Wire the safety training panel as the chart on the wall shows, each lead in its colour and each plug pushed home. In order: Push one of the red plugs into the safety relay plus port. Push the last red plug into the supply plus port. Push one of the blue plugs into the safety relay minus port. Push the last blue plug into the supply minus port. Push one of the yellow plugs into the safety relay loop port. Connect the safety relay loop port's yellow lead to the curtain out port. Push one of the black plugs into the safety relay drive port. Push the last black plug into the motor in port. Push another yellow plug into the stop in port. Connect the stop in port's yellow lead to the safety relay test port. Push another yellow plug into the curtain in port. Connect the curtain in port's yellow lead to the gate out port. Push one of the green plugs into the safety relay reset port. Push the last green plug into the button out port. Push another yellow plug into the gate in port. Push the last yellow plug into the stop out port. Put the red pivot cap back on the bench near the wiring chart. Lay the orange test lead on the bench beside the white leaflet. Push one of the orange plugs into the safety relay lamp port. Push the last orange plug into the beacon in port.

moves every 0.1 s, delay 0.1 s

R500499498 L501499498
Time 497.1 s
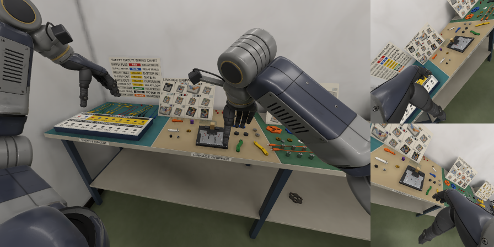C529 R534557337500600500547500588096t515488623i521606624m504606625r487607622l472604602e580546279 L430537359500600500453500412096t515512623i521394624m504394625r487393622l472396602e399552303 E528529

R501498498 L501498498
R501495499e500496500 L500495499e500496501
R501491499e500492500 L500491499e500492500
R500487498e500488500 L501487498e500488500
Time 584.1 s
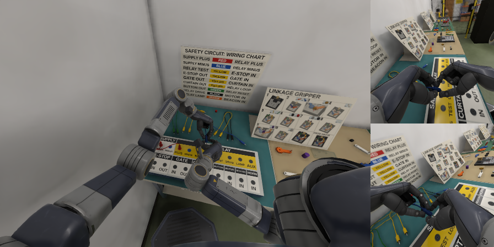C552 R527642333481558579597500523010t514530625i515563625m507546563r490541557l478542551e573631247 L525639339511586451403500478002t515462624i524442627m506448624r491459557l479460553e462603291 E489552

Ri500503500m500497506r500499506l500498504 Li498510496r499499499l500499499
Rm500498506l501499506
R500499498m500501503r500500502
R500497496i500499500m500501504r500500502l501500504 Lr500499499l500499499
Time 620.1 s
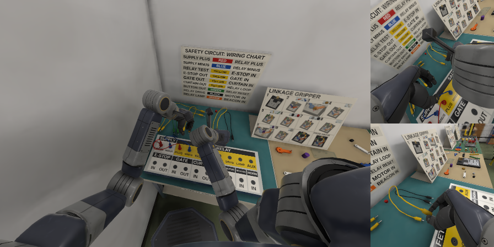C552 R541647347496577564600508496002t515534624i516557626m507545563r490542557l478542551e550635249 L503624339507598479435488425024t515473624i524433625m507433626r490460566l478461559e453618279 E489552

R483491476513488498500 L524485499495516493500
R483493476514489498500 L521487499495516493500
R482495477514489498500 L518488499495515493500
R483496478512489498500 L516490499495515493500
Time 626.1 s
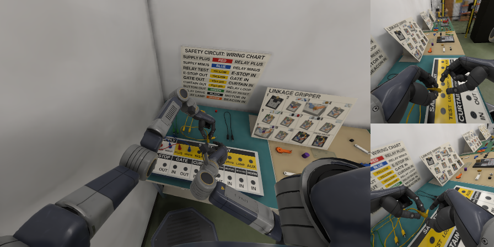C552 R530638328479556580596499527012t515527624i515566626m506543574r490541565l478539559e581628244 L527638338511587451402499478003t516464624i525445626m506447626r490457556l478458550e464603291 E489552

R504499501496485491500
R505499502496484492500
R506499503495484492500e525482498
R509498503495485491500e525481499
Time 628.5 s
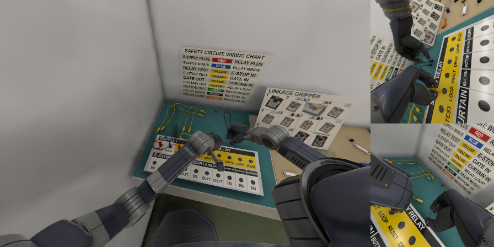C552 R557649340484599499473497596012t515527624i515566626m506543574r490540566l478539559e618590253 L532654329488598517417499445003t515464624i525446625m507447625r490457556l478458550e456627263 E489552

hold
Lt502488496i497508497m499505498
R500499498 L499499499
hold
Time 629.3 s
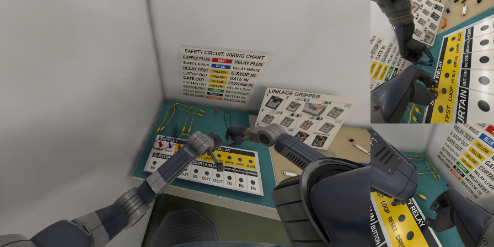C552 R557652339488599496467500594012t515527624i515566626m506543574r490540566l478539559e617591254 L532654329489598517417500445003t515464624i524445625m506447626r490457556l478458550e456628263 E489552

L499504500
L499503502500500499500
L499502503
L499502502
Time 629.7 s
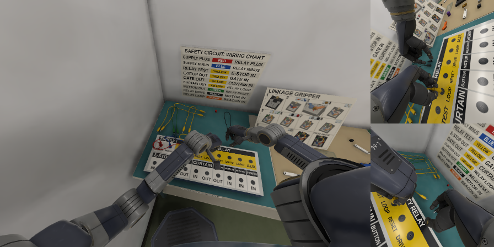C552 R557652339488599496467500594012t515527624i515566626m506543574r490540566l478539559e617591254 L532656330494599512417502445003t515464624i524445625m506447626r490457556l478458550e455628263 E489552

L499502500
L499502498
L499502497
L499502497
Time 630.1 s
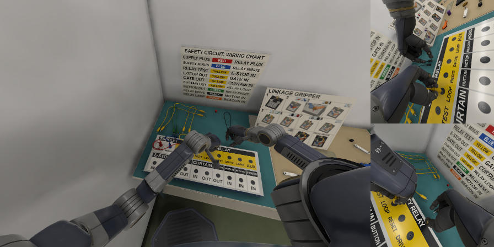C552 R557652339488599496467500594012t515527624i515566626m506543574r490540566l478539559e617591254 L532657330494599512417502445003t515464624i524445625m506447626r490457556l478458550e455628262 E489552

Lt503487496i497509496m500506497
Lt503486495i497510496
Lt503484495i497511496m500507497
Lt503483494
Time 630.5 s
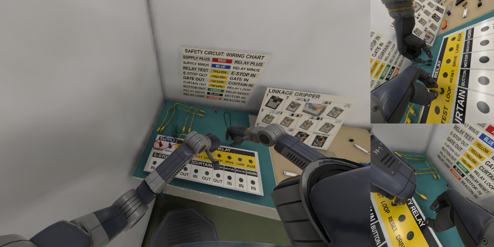C552 R557652339488599496467500594012t515527624i515566626m506543574r490540566l478539559e617591254 L532658330494599513417502445003t515464624i524445625m506447625r490457556l478458550e455628262 E489552

L499502498t503484494m500506497
L499504498t502485495i498511496
L499507498t502486496i498510496
L498509497m500505498
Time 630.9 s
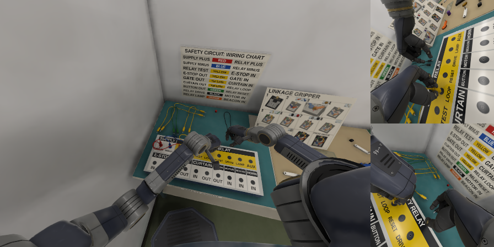C552 R557652339488599496467500594012t515527624i515566626m506543574r490540566l478539559e617591254 L532658330494599513417502445003t515464624i524445626m506447625r490457556l478458550e455628262 E489552

L498508497
L498507498t502486495m500504498
L499505498t501492498i498505498m500502499
L499501499t500499500i500501500m500501500
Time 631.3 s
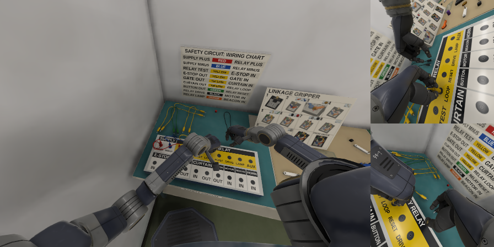C552 R557652340488599496467500594012t515527624i515566626m506543574r490540566l478539559e618591254 L532659330494599513417503445003t515465624i524446626m507447625r490457556l478458550e455629262 E489552

L499497499500500501500t500501500i500499500m500499500
L500492498502500503500t500502500i500498500m500497500
L501490497503500503500t500503500i500497500m500496500
L500493497t500504499i500495499m500493499r500501502l500501501
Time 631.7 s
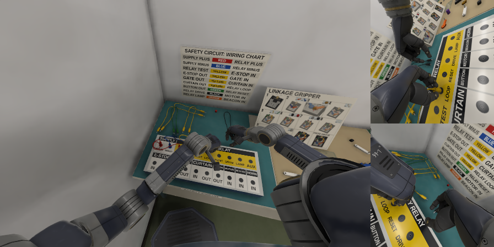C552 R557652339488599496467500594012t515527624i515566626m506543574r490540566l478539559e617591254 L532658329492599514417501445008t515467625i524443626m507445626r490457556l478458550e455628262 E489552

Lt500502500m500494500r500501504l500501503
Lt500499500i499497500l501502506
Lt500494500i499504500m500504500r500502509l501502508
Lt500494500
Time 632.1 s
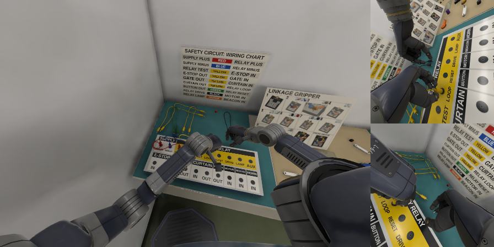C552 R557652339488599496467500594012t515527624i515566626m506543574r490540566l478539559e617591254 L532656329491598515417501445015t515469625i524438625m507439625r490458560l479460555e456628262 E489552

Lt500494500i500506500m500505500r500501505
L499499499t500495500i500505500m500505500
Lt500495500i500505500m500505500
Lt500495500i500505500m500503500
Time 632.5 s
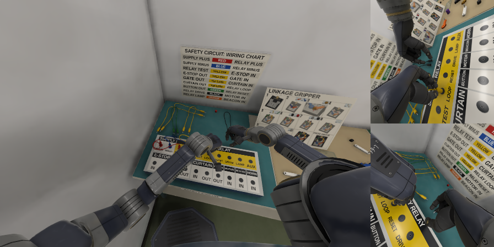C552 R557652339488599496467500594012t515527624i515566626m506543574r490540566l478539559e617591254 L532656329491598515417501445003t515462625i524445626m507444625r490460566l479461560e456628262 E489552

L499500499t500497499i500501500m499502499
L499502498t500490496i499505498m499506497r500499498l500499498
L499505498t501488496i499505498m499507497r500500497l501500497
L498509497i499505498r500500497l501500497
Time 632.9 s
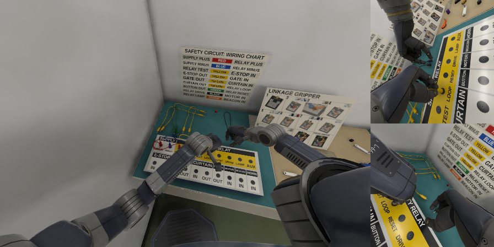C552 R557652339488599496467500594012t515527624i515566626m506543574r490540566l478539559e617591254 L532656329491598516417501445000t515460625i524448625m506446625r490460566l479461559e455628262 E489552

L498512497t501488496i498506498m500505498r500500497l501500497
L497515497t501488496r500500497
L496518497i498507498r500500497l500500498
L496521497m500503499r500500497l500500498
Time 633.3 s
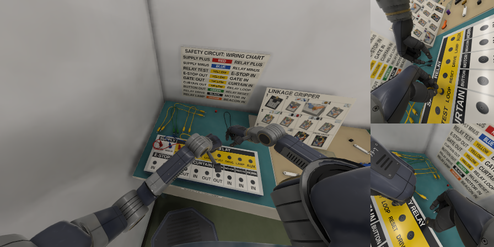C552 R557652340488599496467500594012t515527624i515566626m506543574r490540566l478539559e618591255 L532657330492598517417503445000t515457624i524449626m506451623r490460562l479461555e455629262 E489552

L496522497l500500498
L496521497t501491497i498504498m500501500r500499497l500499498
L496520497t501493498i499502499m500500501r499499499
hold
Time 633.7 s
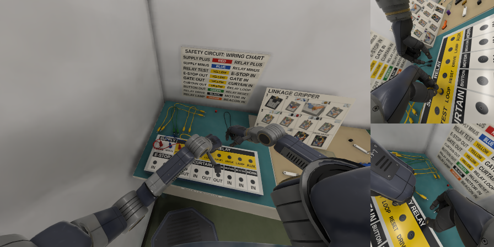C552 R557652340488599496467500594012t515527624i515566626m506543574r490540566l478539559e618591255 L532659330492598517417503445000t514458624i524450625m506452623r490459558l479460553e455629262 E489552

Lt502493498i499503499r500499501l500500501
L497515498
hold
hold
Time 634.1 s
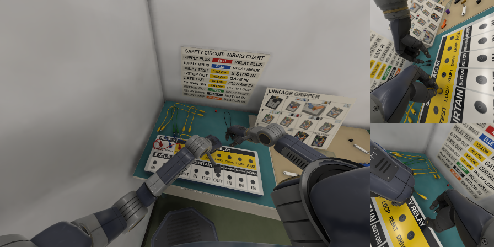C552 R557652340488599496467500594012t515527624i515566626m506543574r490540566l478539559e618591255 L532659330492598517417503445000t514458624i524450625m505453623r490459559l478460553e455629262 E489552

Lr500500501l500500501
Re497508497
Re489523490
Re481534486
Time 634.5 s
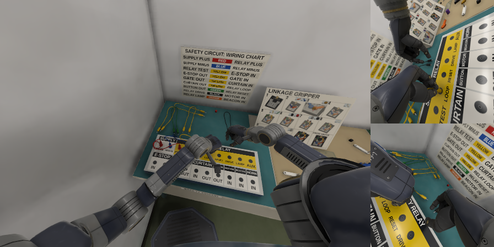C552 R558652340488599496467500594012t515527624i515566626m506543574r490540566l478539559e617592254 L532659330492598517417503445000t514458624i524450625m505453623r490459559l478460554e455629262 E489552

R500500501500500499500e476537486
Re473537488
R499500500e470535490
R499500500500500500500e468533492
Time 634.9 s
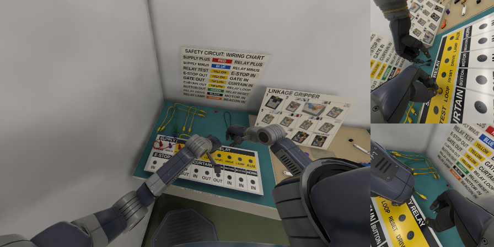C552 R558652340489599496467500594012t515527624i515566626m506543574r490540566l478539559e604612247 L532659330492598517417503445000t514458624i524450625m505453623r490459560l478460554e455629262 E489552

Re466530495
Re464528498
R500500501e463525500
Re462523503
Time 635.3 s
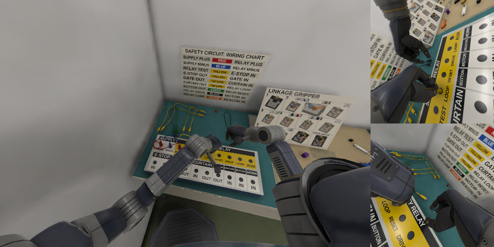C552 R557652340488599496467500594012t515527624i515566626m506543574r490540566l478539559e588624246 L532659330492598517417503445000t514458624i524450625m505453623r490458560l478460554e455629262 E489552

Re462520505
Re463516506
Re465513507
Re469510508
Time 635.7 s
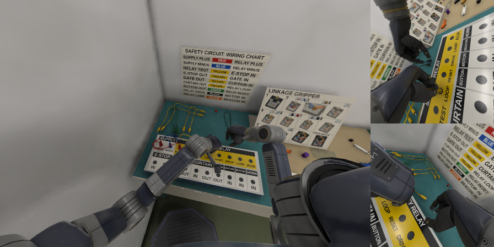C552 R558652340488599496467500594012t515527624i515566626m506543574r490540566l478539559e571632248 L532659330492598517417503445000t514458624i524450625m505453623r490458560l478460554e455629262 E489552

Re474507507
Re482504505
hold
hold
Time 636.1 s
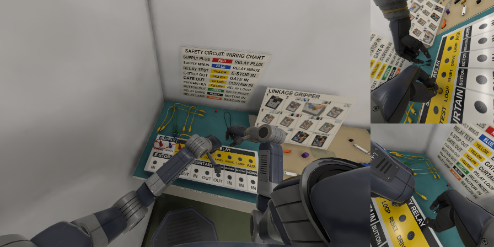C552 R558652340488599496467500594012t515527624i515566626m506543574r490540566l478539559e563634250 L532659330492598517417503445000t514458624i524450625m505453623r490458560l478460554e455629262 E489552

hold
hold
hold
hold
R500501499
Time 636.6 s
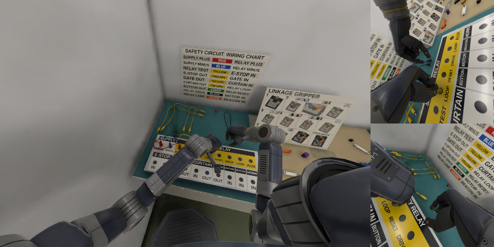C552 R558652340489599496467500594012t515527624i515566626m506543574r490540566l478539559e563634250 L532659330492598517417503445000t514458624i524450625m505453623r490459560l478460554e455629262 E489552

R500503498499500500500
R500504496498500500500
R500504495498501500500e497500496
R499505494498501501500e497500494
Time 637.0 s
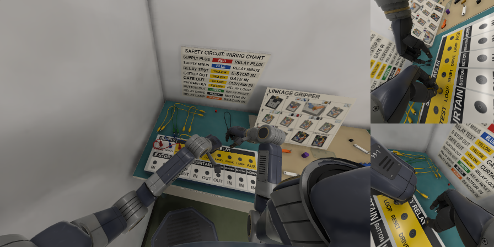C552 R558653338489599494467502595012t515527624i515566626m506543574r490540566l478539559e562634250 L532659330492598517417503445000t514458624i524450625m505453623r490458560l478460554e455629262 E489552

R498506492498501501500e495501495
R498506491497501501500e493501495
R498506492497501501500e492500496
R497505492497501501500e491500496
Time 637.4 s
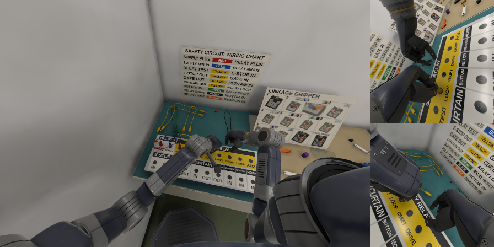C552 R557656334487599491469505595012t515527624i515566626m506543574r490540566l478539559e558634247 L532659330492598517417503445000t514458624i524450625m505453623r490459560l478460554e455629262 E489552

R495504493497501501500e490501497
R495503494498501501500e490501498
R495501496498501501500e489501499
R496499497499502501500e488501501
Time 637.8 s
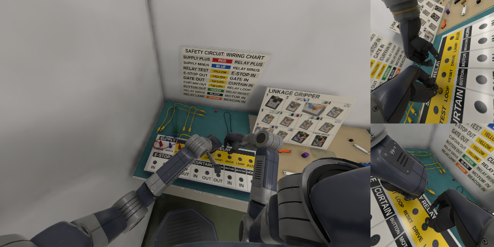C552 R554657331485598488471507595012t515527624i515566626m506543574r490540566l478539559e553635246 L532659330492598517417503445000t514458624i524450625m505453623r490458560l478460554e455629262 E489552

R496497499e488501503
R498496502500502501500e488500506
R498494504
R501492505501501500500
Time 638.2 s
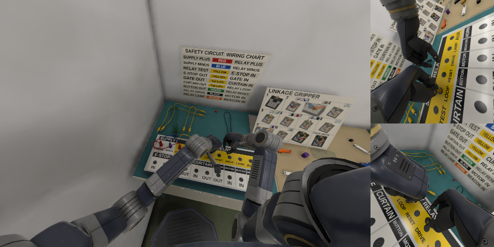C552 R553655332483598488473507596012t515527624i515566626m506543574r490540566l478539559e549635247 L532659330492598517417503445000t514458624i524450625m505453623r490458560l478460554e455629262 E489552

R501491506502502500500e494501508
R503490507502502500500e497501508
R507490507502502499500e497500510
R507489508502502498500e497500510
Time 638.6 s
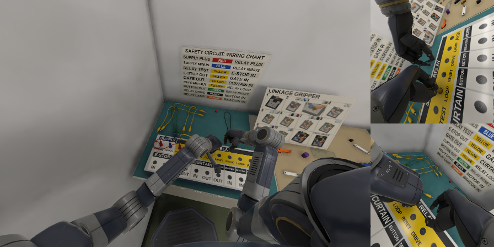C552 R555650335484598492476504597012t515527624i515566626m506543574r490540566l478539559e545635253 L532659330492598517417503445000t514458624i524450625m505453623r490458560l478460554e455629262 E489552

R507489507502501498500e499500510
R509490507502501497500e500500509
R510491506502502497500e501500508
R509491505502502498500e502500507
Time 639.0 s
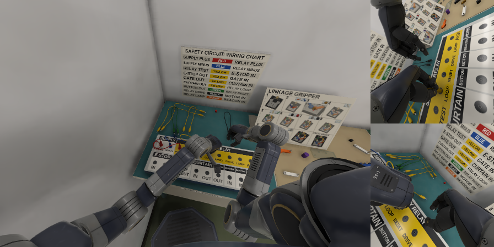C552 R558645338488599496478502598012t515527624i515566626m506543574r490540566l478539559e545635257 L532659330492598517417503445000t514458624i524450625m505453623r490458560l478460554e455629262 E489552

R508492504502501498500e502500507
R507494503501501498500e502500506
R506496503501501498500e502500504
R505497503e502500503
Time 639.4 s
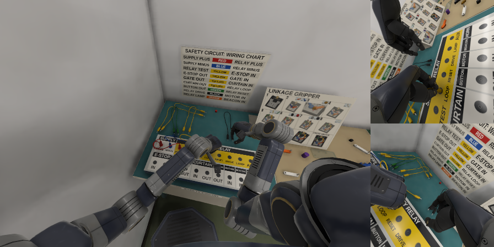C552 R561642339490600498480500598012t515527624i515566626m506543574r490540566l478539559e546635259 L532658330492598517417503445000t514458624i524450625m505453623r490458560l478460554e455629262 E489552

R503498502
hold
R501500500
hold
hold
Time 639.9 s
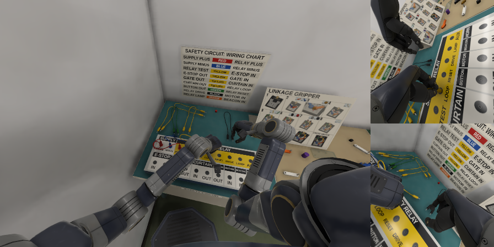C552 R562641339491600498480500598012t515527624i515566626m506543574r490540566l478539559e547635260 L532658330492598517417503445000t514458624i524450625m505453623r490458560l478460554e455629262 E489552

hold
hold
R500501501
R501502502
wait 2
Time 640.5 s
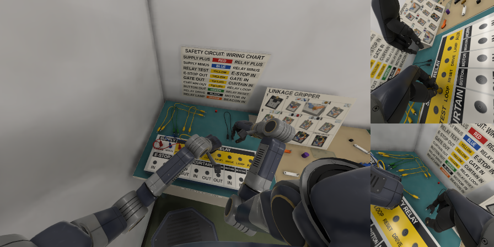C552 R563642340491600498480500598012t515527624i515566626m506543574r490540566l478539559e547635261 L532658330492598517417503445000t514458624i524450625m505453623r490459560l478460554e455629262 E489552

hold
hold
L498514499498500503500t502495498i499501499m501497501r500500501l501500501
L498512501497500504500t501504500i501492501m501490502r500501503l501501502
Lt501512500i500491499m501485502r500502504l500501504
